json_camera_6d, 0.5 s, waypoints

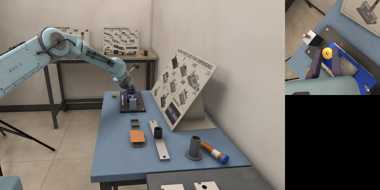R -54 -38 1058, 36 46 81, 84 23 -50, 24. Camera 436, 2 -92 -39
{"arm": {"position": [-0.054, -0.038, 1.058], "rotation": [0.415, -0.857, 0.305, 0.838, 0.228, -0.496], "gripper": 0.024}}

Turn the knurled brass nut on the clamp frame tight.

{"arm": {"position": [-0.055, -0.036, 1.056], "rotation": [0.501, -0.830, 0.244, 0.747, 0.272, -0.606], "gripper": 0.000}}
